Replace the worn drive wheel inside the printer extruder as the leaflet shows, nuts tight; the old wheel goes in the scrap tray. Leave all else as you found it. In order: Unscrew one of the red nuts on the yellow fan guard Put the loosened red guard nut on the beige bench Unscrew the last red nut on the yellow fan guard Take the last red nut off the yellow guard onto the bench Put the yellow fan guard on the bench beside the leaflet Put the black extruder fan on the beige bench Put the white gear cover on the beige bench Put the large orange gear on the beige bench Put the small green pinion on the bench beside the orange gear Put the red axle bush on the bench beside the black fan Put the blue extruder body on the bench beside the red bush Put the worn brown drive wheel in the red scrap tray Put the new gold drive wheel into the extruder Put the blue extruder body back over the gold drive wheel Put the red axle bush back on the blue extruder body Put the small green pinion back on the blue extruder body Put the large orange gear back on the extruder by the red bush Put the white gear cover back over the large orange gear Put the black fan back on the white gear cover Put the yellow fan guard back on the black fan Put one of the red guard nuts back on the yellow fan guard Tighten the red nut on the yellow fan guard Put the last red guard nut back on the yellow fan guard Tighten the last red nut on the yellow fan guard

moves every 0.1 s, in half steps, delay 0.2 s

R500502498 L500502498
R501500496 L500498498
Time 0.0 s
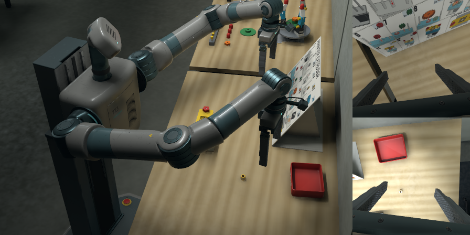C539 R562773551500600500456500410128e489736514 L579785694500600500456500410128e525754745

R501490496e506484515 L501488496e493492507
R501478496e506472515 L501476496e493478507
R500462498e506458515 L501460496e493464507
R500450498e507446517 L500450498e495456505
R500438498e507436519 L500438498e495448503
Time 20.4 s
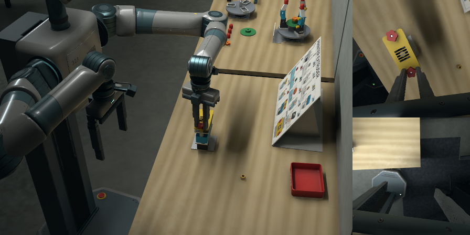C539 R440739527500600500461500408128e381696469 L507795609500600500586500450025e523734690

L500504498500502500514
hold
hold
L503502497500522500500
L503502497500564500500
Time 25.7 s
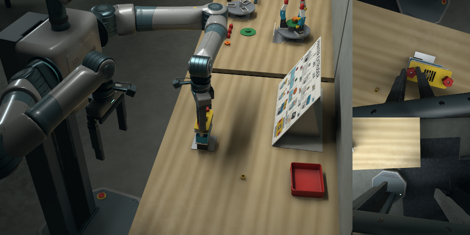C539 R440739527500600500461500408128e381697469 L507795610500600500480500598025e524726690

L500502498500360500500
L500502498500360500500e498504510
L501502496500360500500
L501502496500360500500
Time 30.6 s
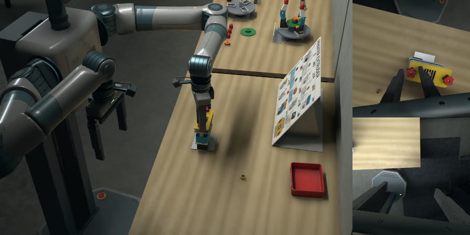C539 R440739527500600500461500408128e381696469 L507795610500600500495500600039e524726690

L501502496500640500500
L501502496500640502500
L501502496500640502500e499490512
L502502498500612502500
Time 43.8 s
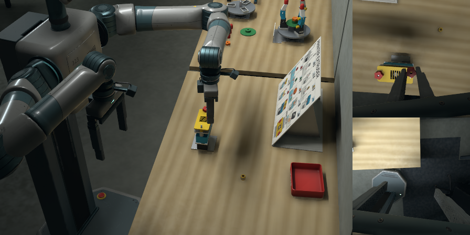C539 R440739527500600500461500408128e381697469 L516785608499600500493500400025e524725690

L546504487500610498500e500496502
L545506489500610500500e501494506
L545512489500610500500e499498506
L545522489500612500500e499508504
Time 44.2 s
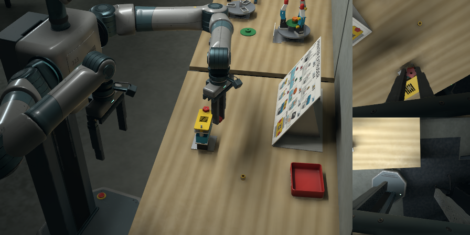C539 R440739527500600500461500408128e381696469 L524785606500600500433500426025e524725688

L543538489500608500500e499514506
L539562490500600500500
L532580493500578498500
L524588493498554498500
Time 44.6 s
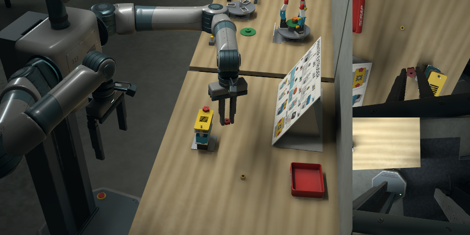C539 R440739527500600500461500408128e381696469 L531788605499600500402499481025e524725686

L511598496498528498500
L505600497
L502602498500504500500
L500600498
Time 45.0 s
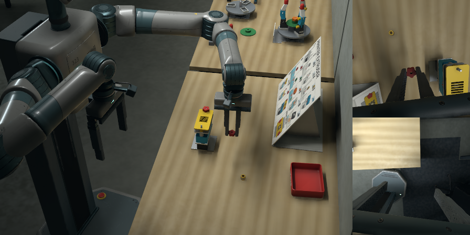C539 R440739527500600500461500408128e381696469 L535800604500600501402500517025e524733685

L500590498e492540507
L501574496
L501554496
L500538498
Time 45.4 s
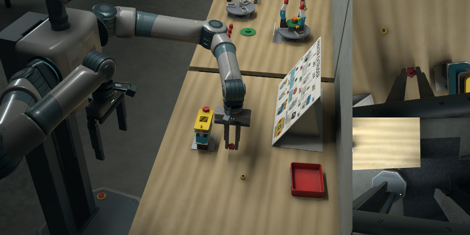C539 R440739527500600500461500408128e381696469 L536819604500600500402499521025e522742685

L500522498
L500512498
hold
hold
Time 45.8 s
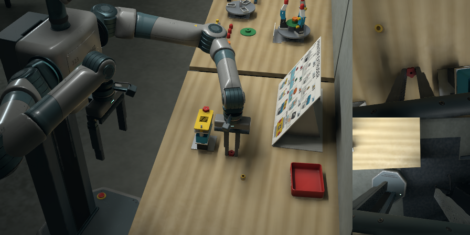C539 R440739527500600500461500408128e381696469 L536826604500600500402500521025e521745684

L502506498500500500517
hold
hold
hold
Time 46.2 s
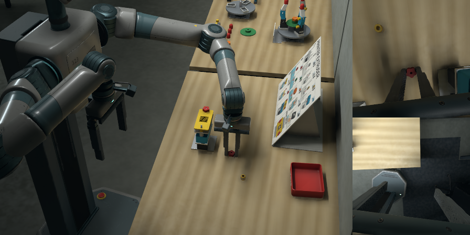C539 R439739527500600500461500408128e381697469 L536826604500600500402500521042e521745684

L501500496
L501488496
L501472496
L500440498
L500412498
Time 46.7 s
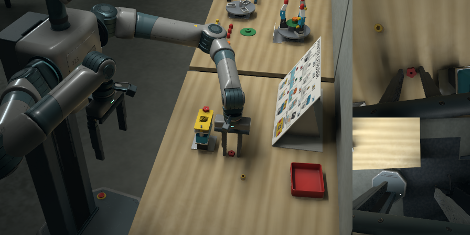C539 R440739527500600500461500408128e381697469 L536826604500600500402500521042e521745684

L502386498
L500376500e510428519
L491372512502508500500
L476378528502516502500
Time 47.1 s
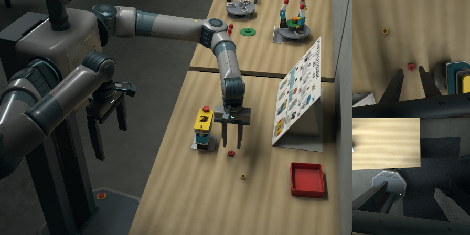C539 R440739527500600500461500408128e381696469 L536813604500600500402500521042e523739685

L456402554502530502500
L441432577502540502500
L426464597502550500500
L423486604502554500500
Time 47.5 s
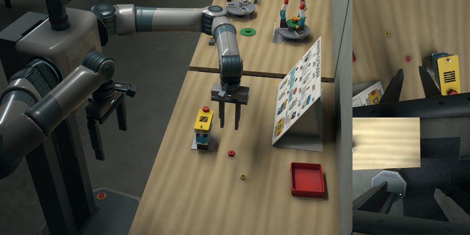C539 R440739527500600500461500408128e381696469 L532792608500600500404500528042e524727691

L421500602502554502500e475496619
L429508591502548502500e473496609
L447518564502534502500e477504579
L470526537502520502500
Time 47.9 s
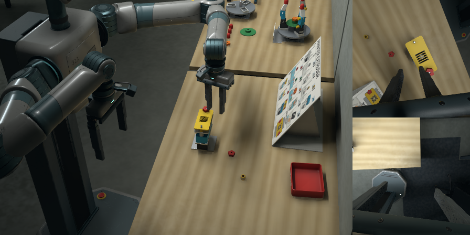C539 R440739527500600500461500408128e381696469 L520787625501600500417501555042e521725708

L487524514
hold
L500508498
hold
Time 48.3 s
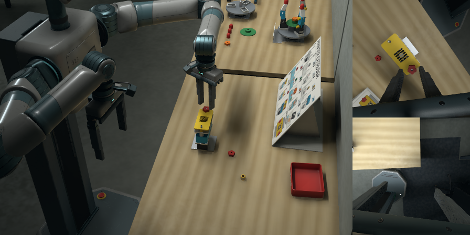C539 R439739527500600500461500408128e381697469 L513790634501600500426500568042e519726716

hold
hold
L501506496500504500500
L501512496500506500500
L500520498500510500500
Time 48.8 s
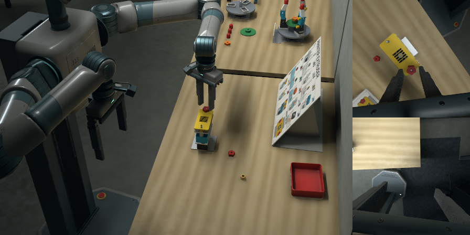C539 R439739527500600500461500408128e381697469 L513790634500600500426500568042e519726716

L500526498500514500500
L500526498500514500500
L500522498
L503514497500506500500
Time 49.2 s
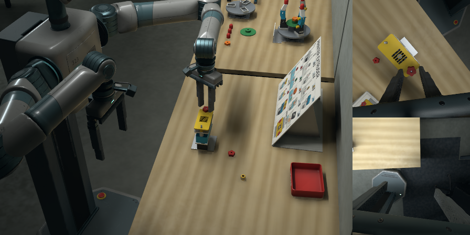C539 R440739527500600500461500408128e381697469 L513793634500600500430500571042e519727717

L503506497500502500472
hold
hold
hold
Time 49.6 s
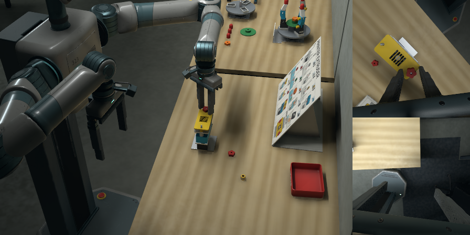C539 R440739527500600500461500408128e381697469 L513795634500600500433500575034e519729717

L501502496500492500500
L501502496500454500500
L501502496500408500500
L501502496500374500500e495504515
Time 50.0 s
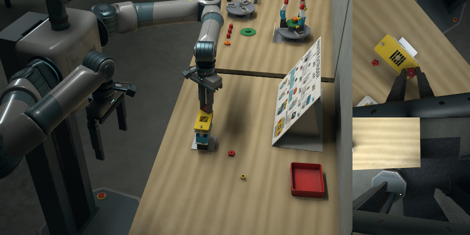C539 R440739527500600500461500408128e381697469 L513795635500600500432500573025e519729717

L501502496500362500500
L501502496500360500500
L501502496500360500500
L501502496500358500500e495506515
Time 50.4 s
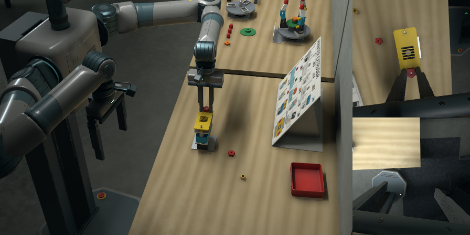C539 R440739527500600500461500408128e381696469 L513795635500600500401500511025e519730717

L501502496500358500500
L501502496500358500500
L501502496500358500500
L501502496500358500500e495502515
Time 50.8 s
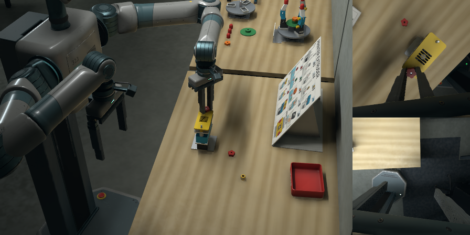C539 R440739527500600500461500408128e381697469 L513795635500600500425500434025e518731717

L501502496500358500500
L501502496500358500500
L501502496500358500500
L501500496500358500500
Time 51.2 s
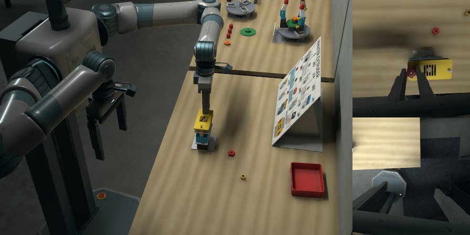C539 R440739527500600500461500408128e381696469 L513795635500600500499500400025e518732717

L501500496500358500500e495504515
L501500496500372500500
L501502496500414500500
hold
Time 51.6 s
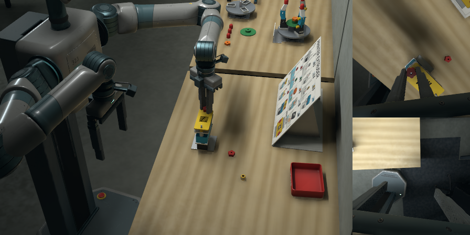C539 R440739527500600500461500408128e381696469 L513795635500600500573500432025e518734717

hold
hold
hold
L501502496500500500515
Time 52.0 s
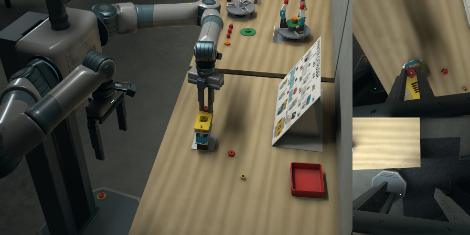C539 R440739527500600500461500408128e381696469 L513795635500600500589500454025e518734717

L501502496500500500514
hold
hold
L502502498500514500500
L502502498500554500500
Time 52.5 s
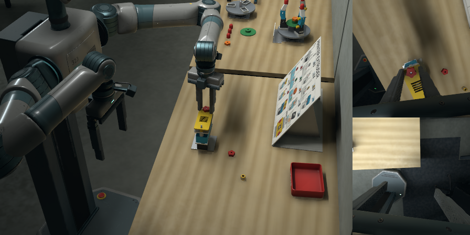C539 R439739527500600500461500408128e381696469 L513795634500600500589500454039e518734716

L500502498500598500500
L500502498500626500500
L500502498500638500500e497486516
L500502498500640500500
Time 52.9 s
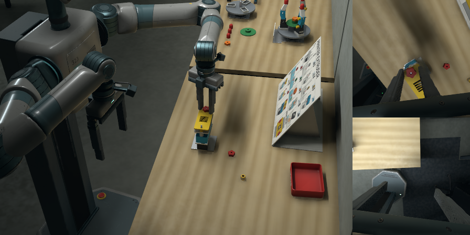C539 R440739527500600500461500408128e381696469 L513795634500600500575500433039e518734717

L501500496500640500500
L501500496500640500500
L503502497500640500500
L502502498500640500500
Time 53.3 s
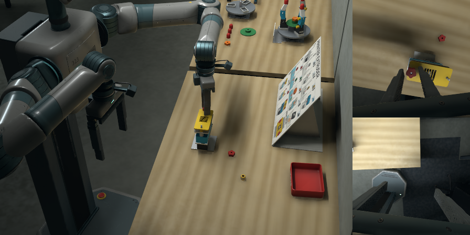C539 R440739527500600500461500408128e381697469 L513795634500600499503499400039e518732717

L500502498500640500500e496490509
L500502498500640500500
L501502496500640498500
L503502497500640498500
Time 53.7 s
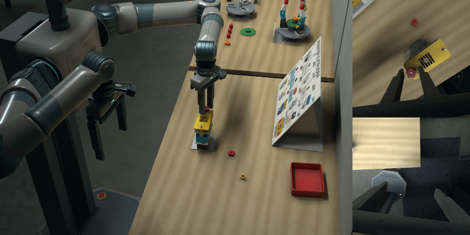C539 R440739527500600500461500408128e381697469 L513795634499600499428499430039e518732717

L503502497500640498500
L500502498500640500500e497486516
L500502498500640500500
L500500498500640500500
